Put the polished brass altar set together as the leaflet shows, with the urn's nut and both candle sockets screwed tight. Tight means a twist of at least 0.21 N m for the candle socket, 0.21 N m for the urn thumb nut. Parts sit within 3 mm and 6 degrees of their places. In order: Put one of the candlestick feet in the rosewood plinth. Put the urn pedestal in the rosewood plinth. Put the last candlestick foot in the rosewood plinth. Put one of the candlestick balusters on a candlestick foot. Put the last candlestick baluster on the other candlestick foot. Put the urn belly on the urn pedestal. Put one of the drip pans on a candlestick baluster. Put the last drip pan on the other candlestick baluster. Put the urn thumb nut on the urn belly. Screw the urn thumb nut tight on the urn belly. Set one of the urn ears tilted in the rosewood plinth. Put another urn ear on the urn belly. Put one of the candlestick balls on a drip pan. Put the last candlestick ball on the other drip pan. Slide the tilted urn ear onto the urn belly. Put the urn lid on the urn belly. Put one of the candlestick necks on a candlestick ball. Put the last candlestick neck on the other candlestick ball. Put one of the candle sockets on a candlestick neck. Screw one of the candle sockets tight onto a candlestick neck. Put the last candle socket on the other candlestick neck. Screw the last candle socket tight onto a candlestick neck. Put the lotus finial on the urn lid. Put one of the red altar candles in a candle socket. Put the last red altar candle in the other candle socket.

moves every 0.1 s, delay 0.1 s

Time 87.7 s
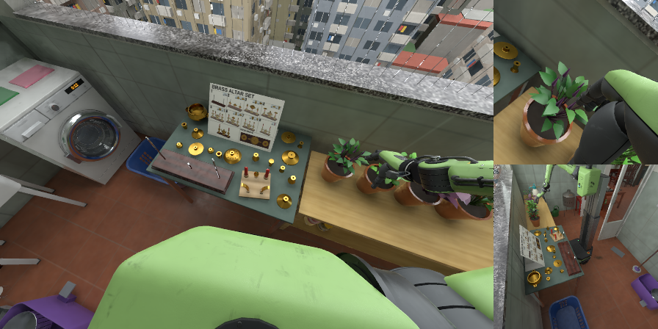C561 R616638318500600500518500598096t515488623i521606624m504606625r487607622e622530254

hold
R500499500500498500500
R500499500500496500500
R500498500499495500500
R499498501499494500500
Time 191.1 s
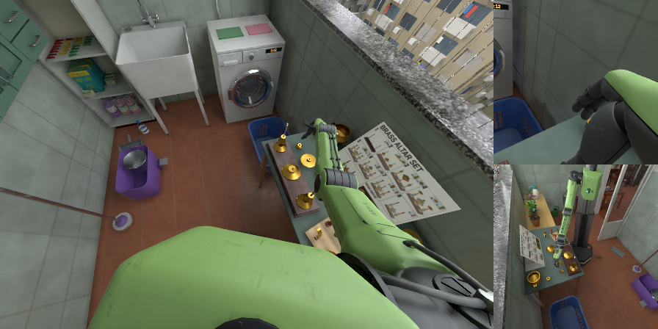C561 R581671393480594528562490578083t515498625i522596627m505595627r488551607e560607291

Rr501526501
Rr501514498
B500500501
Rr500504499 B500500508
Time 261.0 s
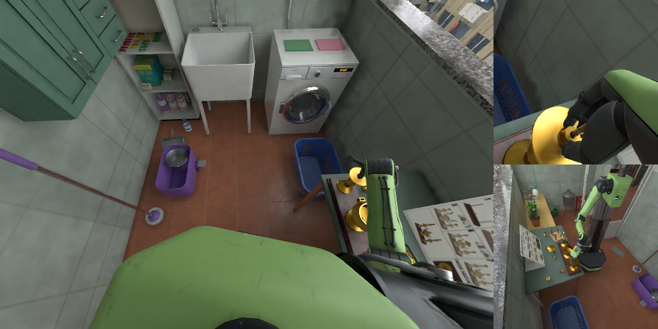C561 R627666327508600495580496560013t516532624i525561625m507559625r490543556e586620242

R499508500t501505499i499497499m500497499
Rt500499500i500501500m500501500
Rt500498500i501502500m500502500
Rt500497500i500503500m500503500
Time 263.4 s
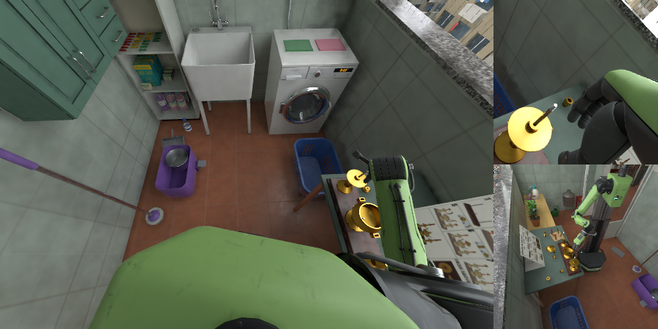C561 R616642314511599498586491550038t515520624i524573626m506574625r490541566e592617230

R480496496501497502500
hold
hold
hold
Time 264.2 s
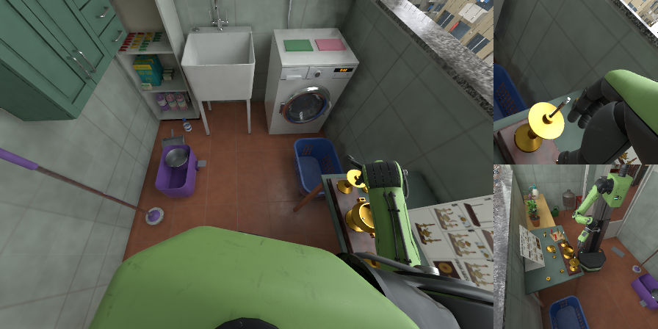C561 R608640312509600501584492554038t515520624i524573626m506574625r490541566e590619227

B500500484
B500500474
R500500499 B500500465
B500500458
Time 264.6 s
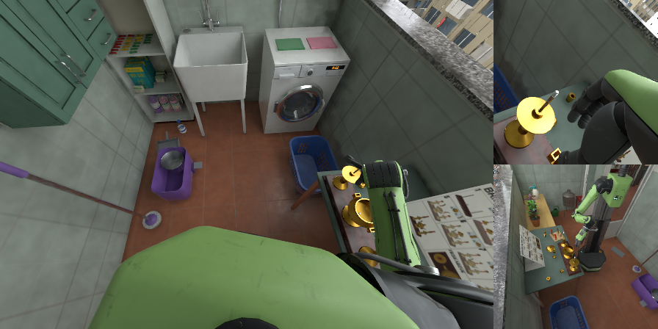C561 R608640311509600501584492554038t515520624i524573626m506574625r490541566e590619228

B500500451
R500499499 B500500444
B500500437
B500500431
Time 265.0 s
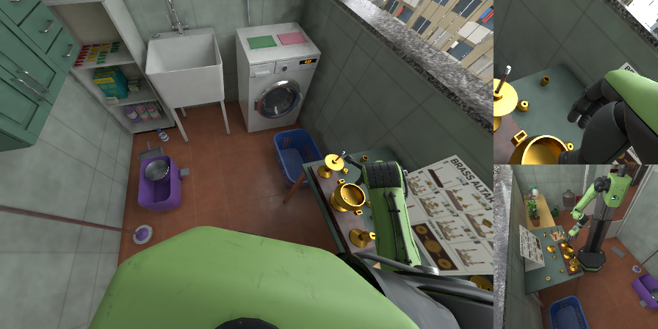C561 R608640311509600501584492554038t515520624i524573626m506574625r490541566e590618229

B500500426
B500500422
B500500419
R500500499 B500500417
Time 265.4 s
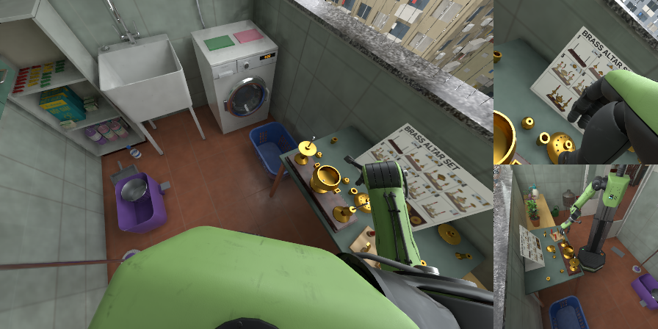C561 R608640311509600501584492554038t515520624i524573626m506574625r490541566e590618230

B500500415
B500500414
B500500414
B500500415
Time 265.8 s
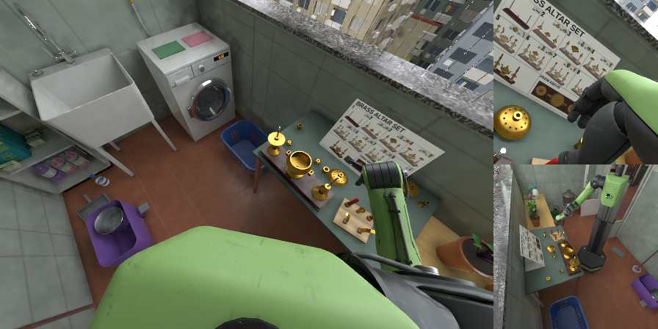C561 R608640311509600501584492554038t515520624i524573626m506574625r490541566e590618230

B500500417
B500500421
B500500425
B500500430
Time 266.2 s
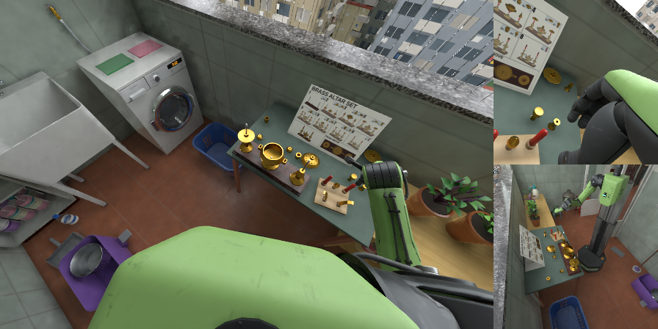C561 R608640311509600501584492554038t515520624i524573626m506574625r490541566e590618229

B500500435
R500500501 B500500441
B500500448
B500500455
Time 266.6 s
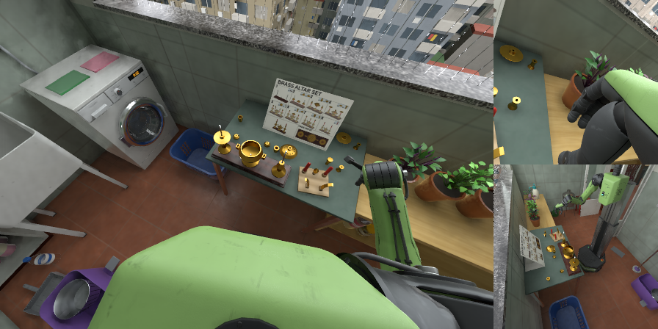C561 R608640311509600501584492554038t515520624i524573626m506574625r490541566e590618229

B500500463
B500500472
B500500480
R499499501 B500500489
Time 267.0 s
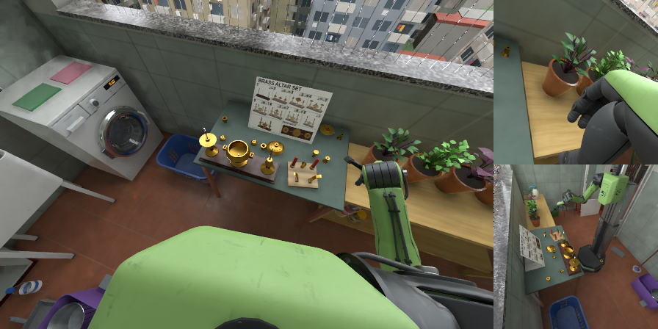C561 R608640311509600501584492554038t515520624i524573626m506574625r490541566e590618228

B502500496
B509500500
B520500501
B531500501
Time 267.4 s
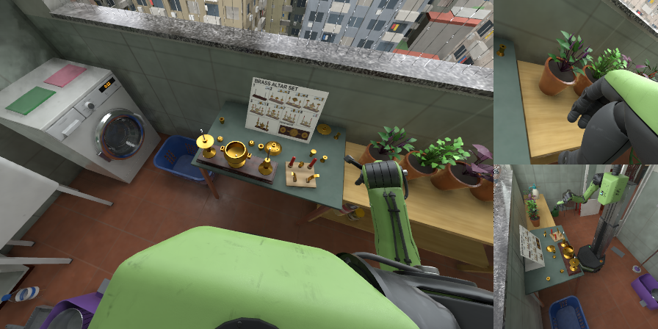C561 R608640312509600501584492554038t515520624i524573626m506574625r490541566e590619228

B541500501
B550500500
B558500500
B564500500
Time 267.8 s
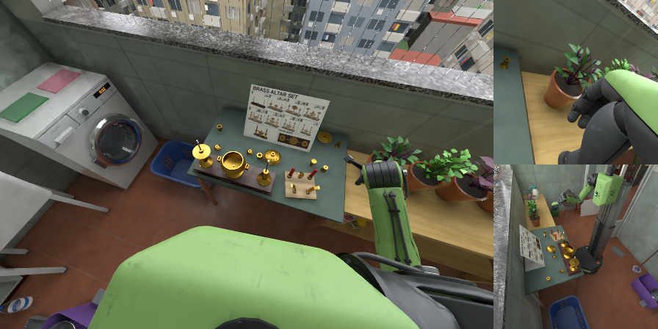C561 R608640312509600501584492554038t515520624i524573626m506574625r490541566e589619225

B567500500
B569500500
B569500500
B567500500
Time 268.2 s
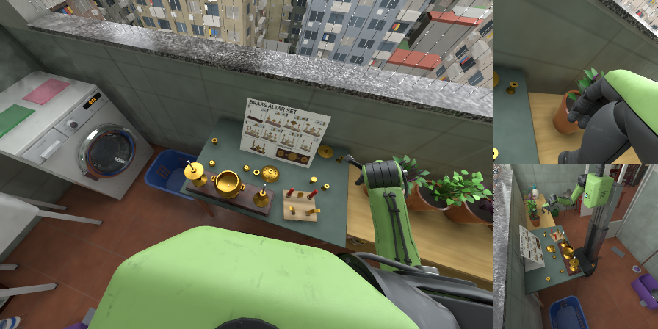C561 R608640311509600501584492554038t515520624i524573626m506574625r490541566e589619224

B563500500
B557500500
B549500500
B541500500
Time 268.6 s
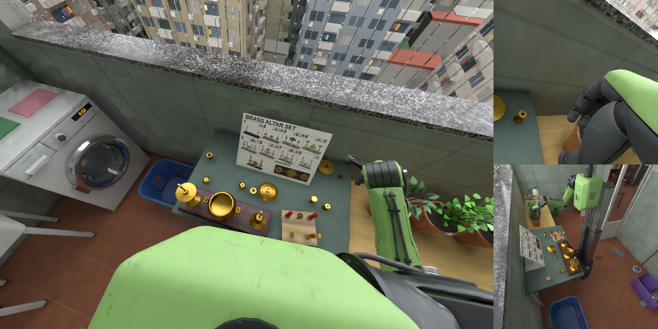C562 R608640311509600501584492554038t515520624i524573626m506574625r490541566e589618224

B531500500
B519500500
hold
B501500509
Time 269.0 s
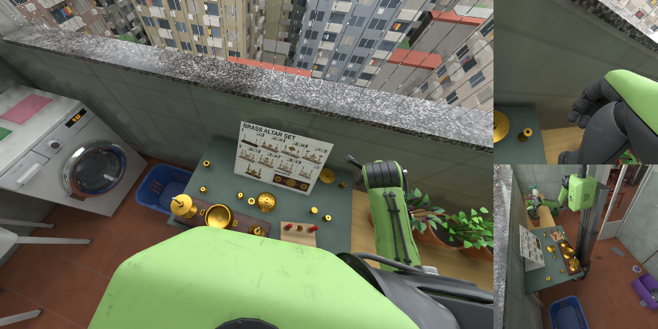C562 R607640311509600500584492554038t515520624i524573626m506574625r490541566e589618226

B499500524
R499500500 B500500542
R499501504 B500500556
B500500566
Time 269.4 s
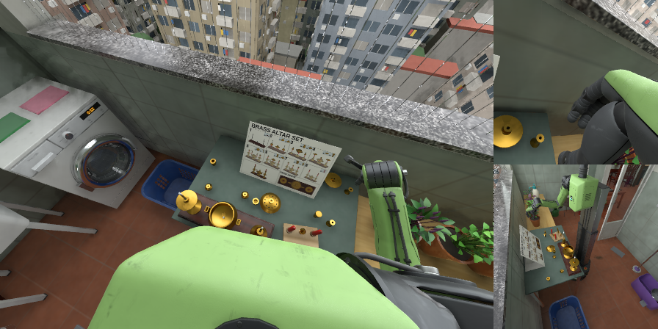C561 R607640312509600501584492554038t515520624i524573626m506574625r490541566e590619226

B500500570
R499499499 B500500569
B500500564
B500500553
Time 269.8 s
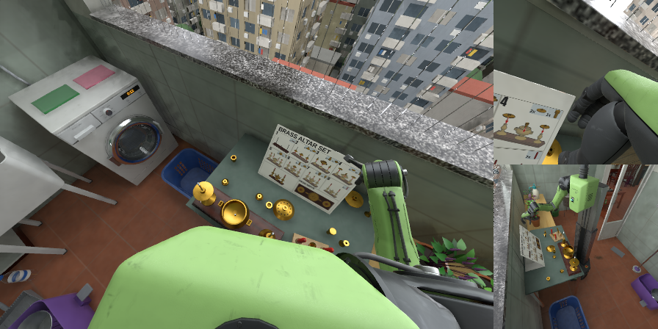C561 R607640312509600501584492554038t515520624i524573626m506574625r490541566e590619226

R500500500 B500500539
R500500499 B500500521
R500500498
R500500498
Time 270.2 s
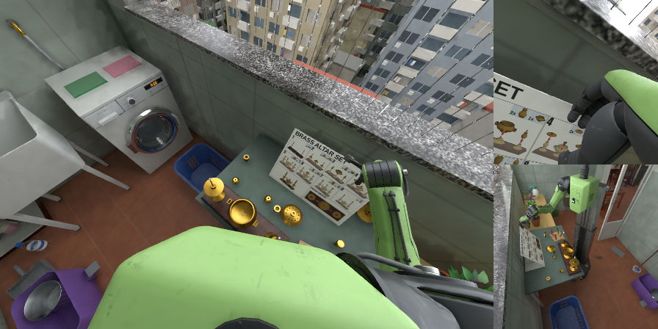C561 R608640311509600501584492554038t515520624i524573626m506574625r490541566e590619227

hold
hold
hold
hold
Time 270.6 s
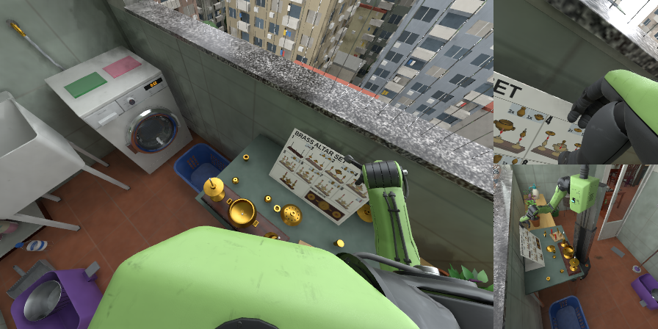C561 R607640311509600501584492554038t515520624i524573626m506574625r490541566e590619227

hold
R506505492500502499500
R512510483499504498500
R518515474498506497500
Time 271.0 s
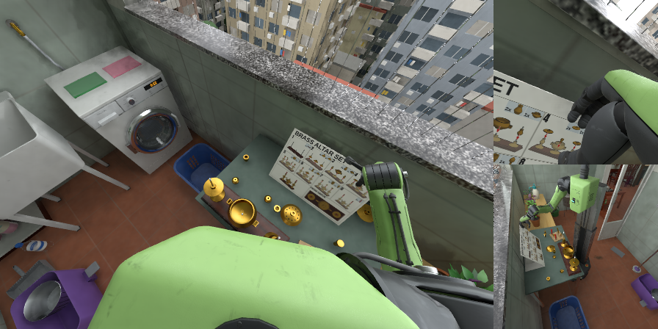C561 R609641309510600500585491553038t515520624i524573626m506574625r490541566e591618226

R521519468499507497500
R525523464499508497500
R528527464499508497500
R531532472500506498500
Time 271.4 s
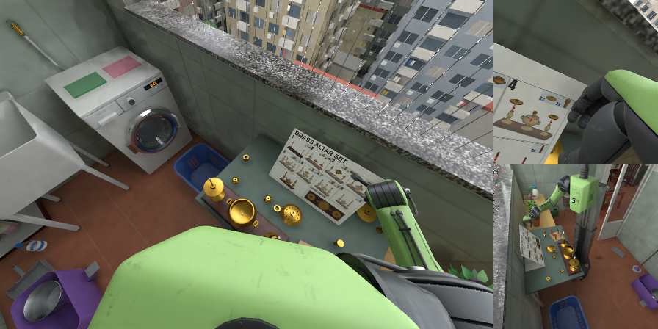C561 R619650296514599497589489544038t515520624i524573626m506574625r490541566e597610214

R533537481501504500500
R534540492503501501500
R535542500504498502500
R533544504504497502500
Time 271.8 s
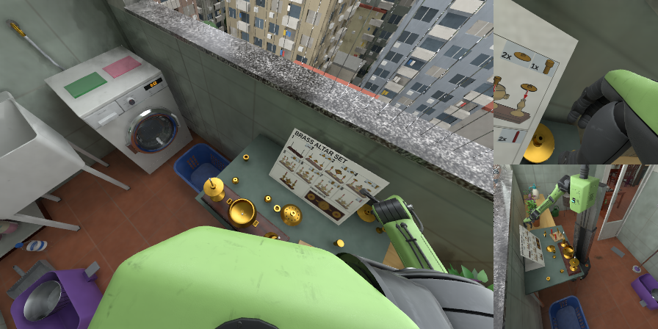C561 R632666289513599499591488540038t515520624i524573626m506574625r490541566e601604207

R531543506504496502500
R528540509503494501500
R524536511503493500500
R516530510502493500500
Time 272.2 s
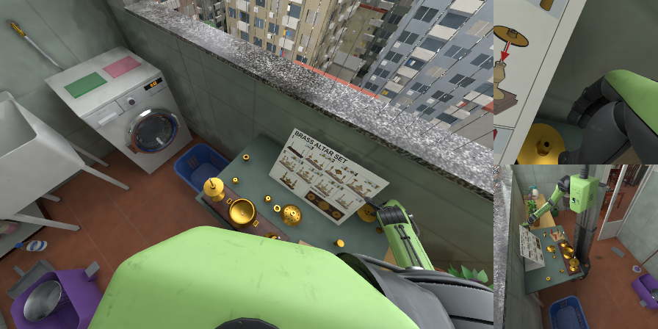C561 R645684292510599504588489546038t515520624i524573626m506574625r490541566e597610212

R509523507501493499500
R504512504
R501504501
hold
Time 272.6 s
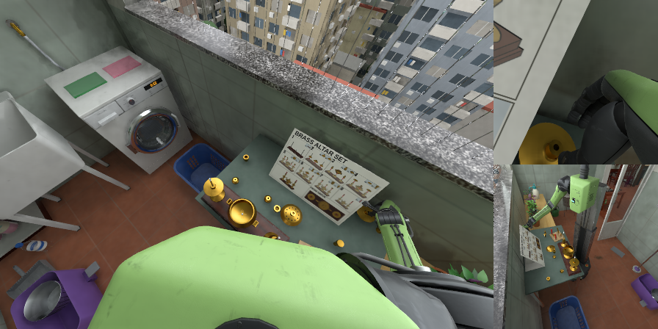C561 R648693294510599506585488552038t515520624i524573626m506574625r490541566e593615218

R500499500500500500500
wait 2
R501500500
hold
R501500501
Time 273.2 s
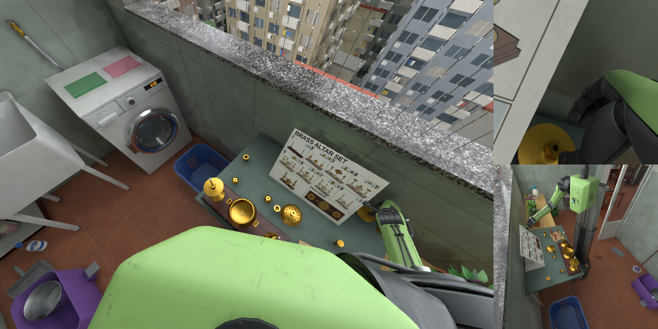C561 R648693294510599506585488552038t515520624i524573626m506574625r490541566e593615219

hold
hold
hold
R499507500500498500500
R499515500500496500500
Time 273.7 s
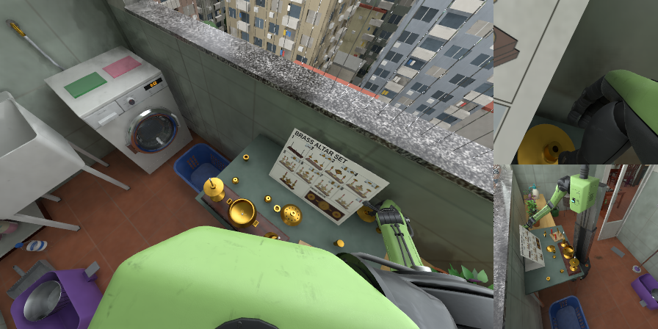C561 R649693295511599506585488552038t515520624i524573626m506574625r490541566e593615219

R499520500500495500500
R499520500500496500500
R500518500500497500500
R500514500500498500500
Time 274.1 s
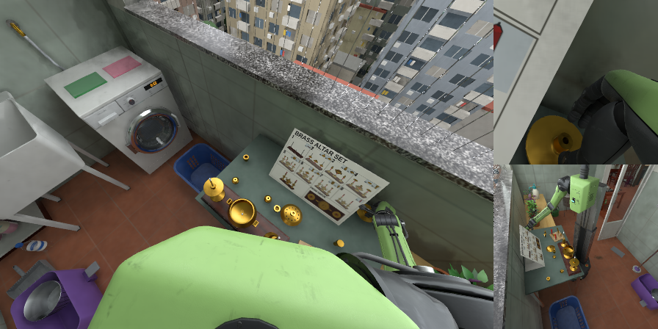C561 R648700294510599507581488557038t515520624i524573626m506574625r490541566e591617223

hold
R500502500
Rt500504500i500495500m500495500
Rt500505500i500494500
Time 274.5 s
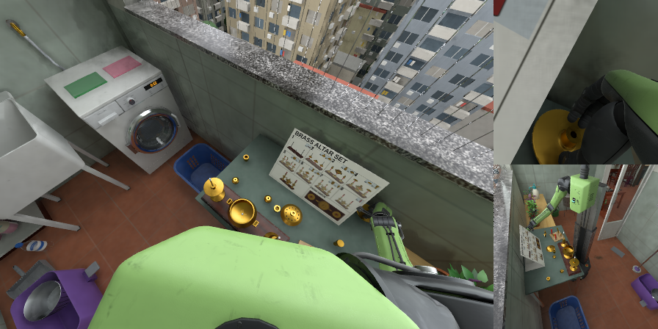C561 R648704295510599507580488558037t515521624i524573626m506574625r490541566e590619226

Ri500494500m500495500
Rt501505500i500493500m500494500
R502501500t501505500i500494500m500495500
Ri500493500m500494500
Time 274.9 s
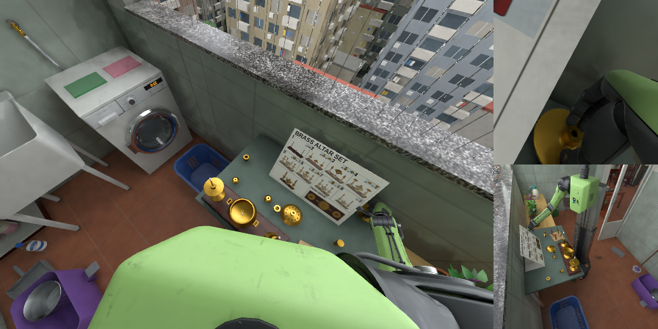C561 R648704295510599507580488558028t514524624i524566626m506568626r490541566e590619226

Rt500505500i500499499m500494500
Rt500505500m500500499
Rt500505500m500501499
Rt500505500
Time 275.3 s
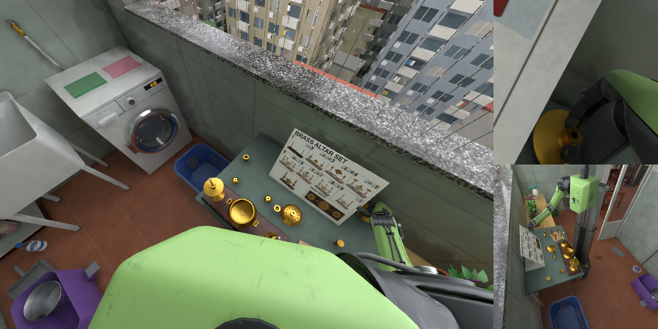C561 R648704295510599507580488558019t515529625i524563625m506563626r490541566e590619226

Rt500505500
Rt500505500
Rt500505498i499497499m500497499
Rt501513495i499493498m500493497r500500498
Rt502520492i498489497m499489496r500500497
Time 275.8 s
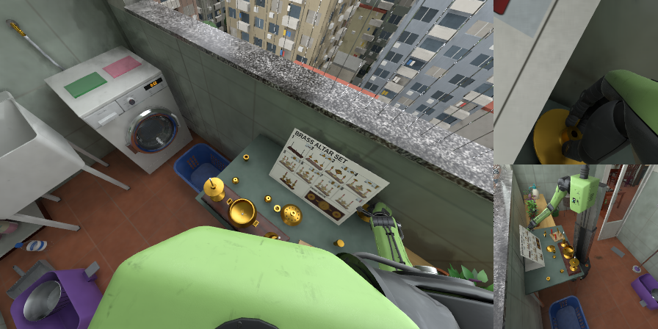C561 R648704295510599507580488558016t515533625i524564625m506565625r490541566e590619226

R501499500t502521492i498489497
R501495500r500500497
R500489500500501500500r500500497
R500483501501502500500
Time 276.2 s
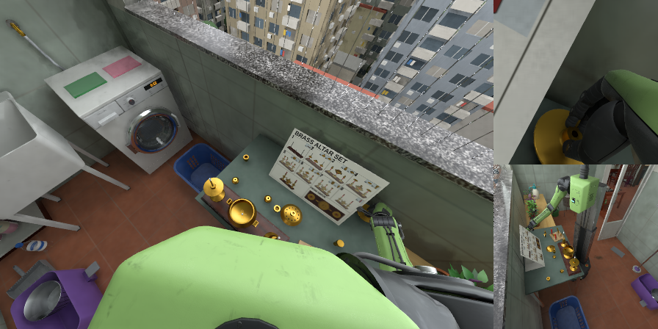C561 R648703294510599507580488558014t515534624i524563625m506563625r490541562e590618225

R500480501501503500500r500500497
R500479500500504500500
R499481500500504500500
R499488500r500501497
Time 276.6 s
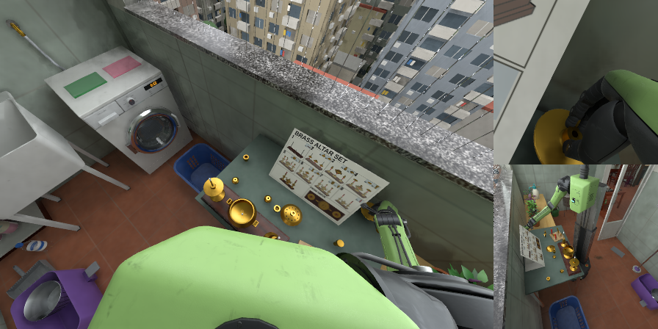C561 R648695295510599507583488554014t515534624i524563625m506563625r490541559e592616220

R499496500500501500500
hold
Ri498489496r500501499
hold
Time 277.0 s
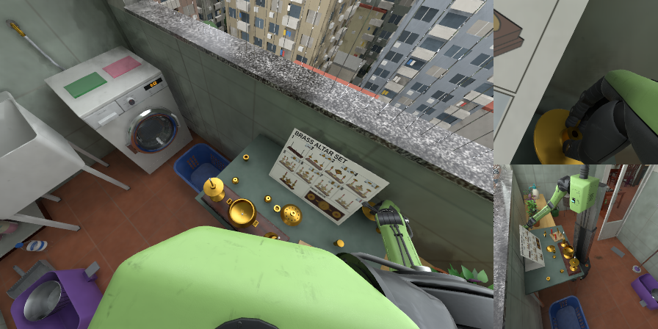C561 R648694294510599507584488553013t515534624i524563625m506563625r490542556e593615219

hold
hold
R499499500
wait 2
R498490498500503500500t501520493i499490497r500501500
R497481496500507501500
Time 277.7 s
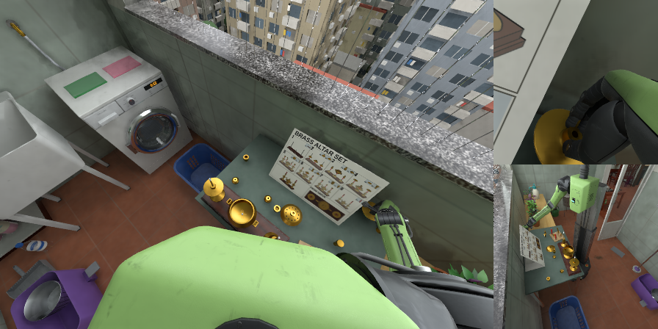C561 R648694295510599507584488553013t515534624i523562625m505563625r490542556e593615219

R495475494499511501500
R492474491499514501500
R489471489499516501500
R487471488499517501500
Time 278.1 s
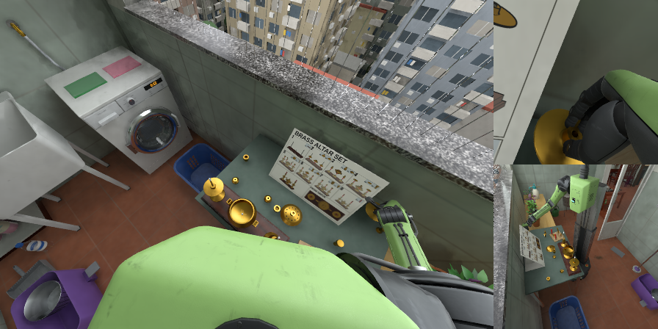C561 R646685292510599505591489540013t515534624i524562625m505563625r490543556e596612214

R486470489498518500500
R485469490498518499500
R483465492498518498500
R481462493497517498500
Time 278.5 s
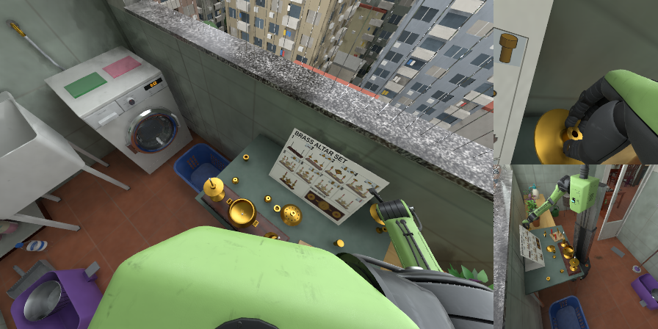C561 R641672287510599500598490516013t515534624i524562625m505563625r490543556e599608211

R477458497498514498500
R474455501499509498500
R473456510500502499500
R473459518501496500500
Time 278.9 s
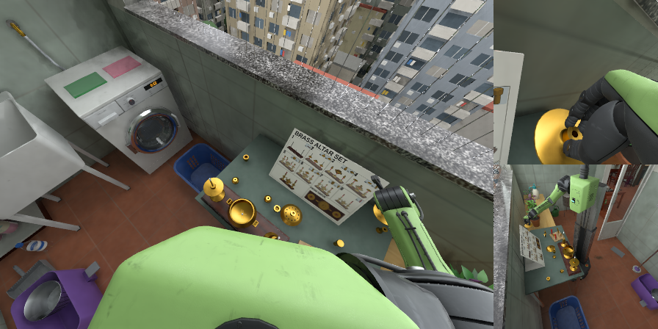C561 R632655285513599496599487497013t515534624i524562625m505563625r490543556e600607213

R474463527501490502500
R475468533501486503500
R477474536501483503500
R480479535500482502500
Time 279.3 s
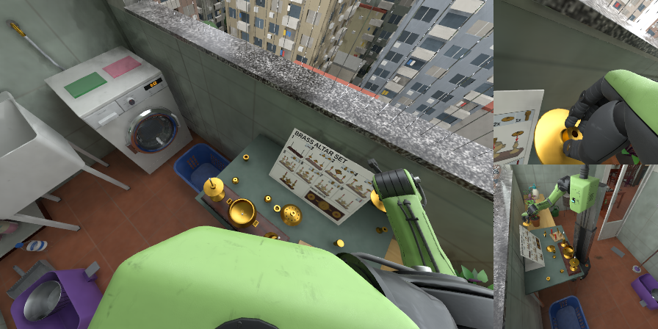C561 R621640295512599500599488508013t515534624i524562625m505563625r490543556e599610221

R481485533500481502500
R480489530501482501500
R479493526501482501500
R479496523501482500500
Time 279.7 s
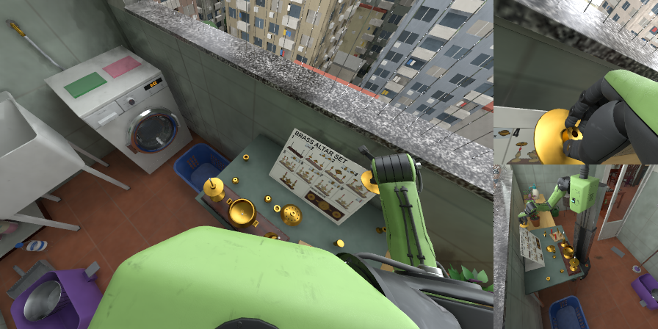C561 R613633309509600502594491534013t515535624i524562625m505563625r490543556e594615230

R478499520501482500500
R477501517502483499500
R478501513502485499500
R482502509502488499500
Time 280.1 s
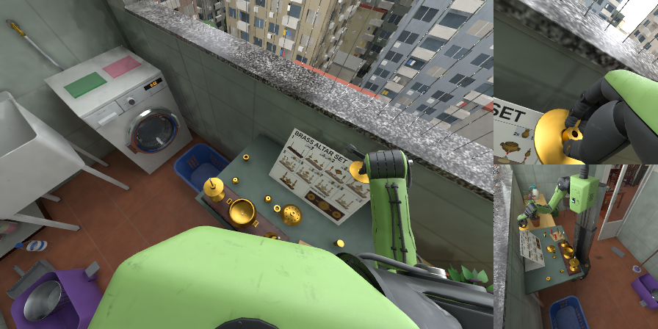C561 R605633318508600506582490557013t515535624i524562625m505563625r490543556e588620234

R489501505
R495500502501498500500i498489496m500490495
hold
hold
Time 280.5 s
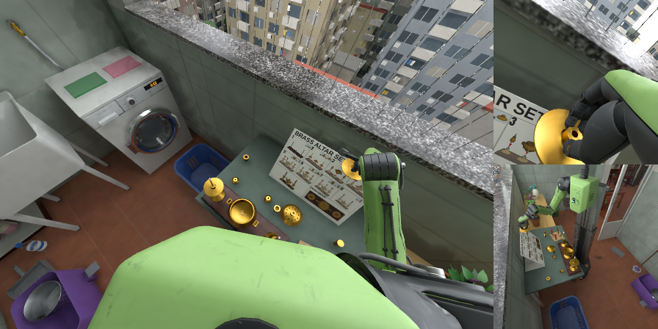C561 R600633320508599508575488565013t515535624i524562625m505563625r490543556e585622234

hold
B496500503
B488500508
B479500515
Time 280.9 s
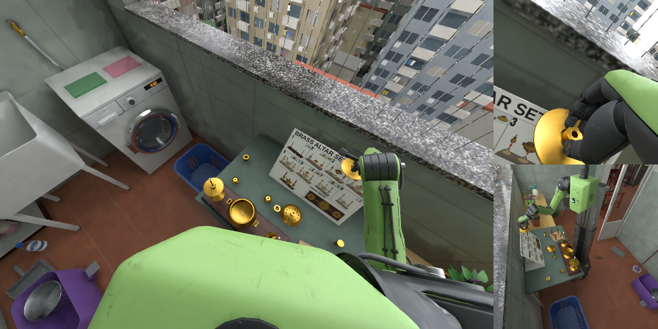C561 R600634320508599508575488565013t515534624i525562625m505563624r490543556e584622233

B471499521
R498497497500500500500 B463499526
R499498499 B455499530
B448498534
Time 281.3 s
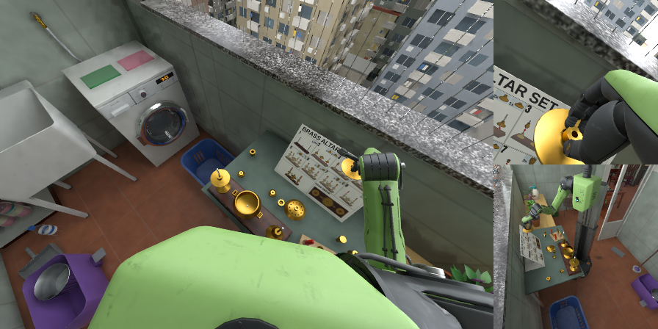C561 R600634320508599508575489565013t515534624i525562625m505563624r490543556e584622234

B442498540
B437498543
B433497546
R499499499 B430497549
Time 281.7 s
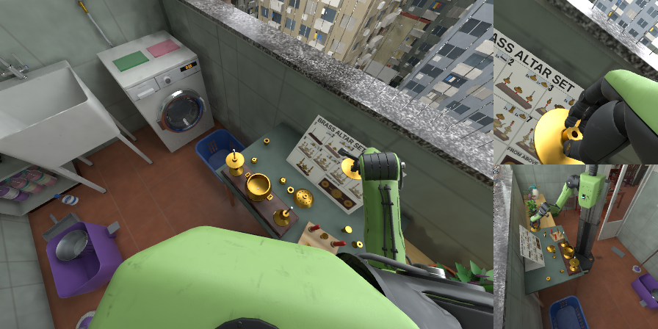C561 R600634320508599508575489565013t514534624i525562625m505563624r490543556e585622234

R499499500 B427497549
B426497549
B427496551
B428496550
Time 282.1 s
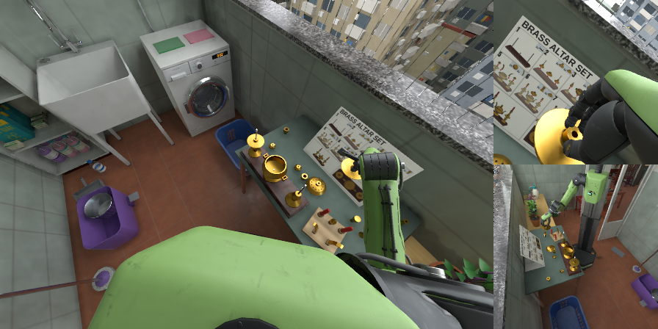C561 R600634320508599508575489565013t514534624i525562625m505563624r490543556e584622234

B430497547
B434497543
B438497542
Ri497489496m501491496 B443498539
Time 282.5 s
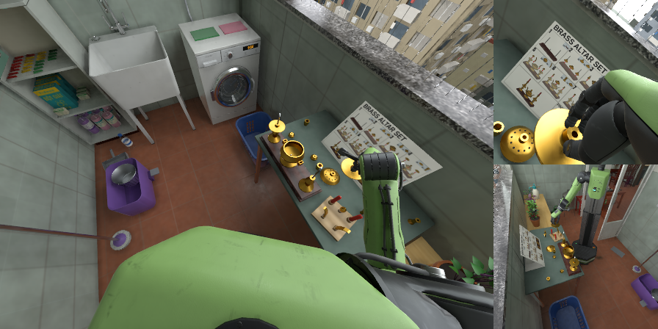C561 R600633321508599508575489565013t514534624i525562625m505563624r490543556e585622235

B449498533
B456498530
B463499525
R500500501 B472499517
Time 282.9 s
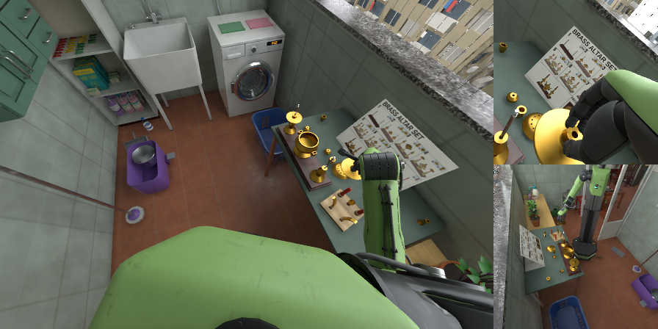C561 R600633321508599508575489565013t514534624i524562625m507563624r490543556e585622235

R501500500 B480499512
B489499508
hold
hold
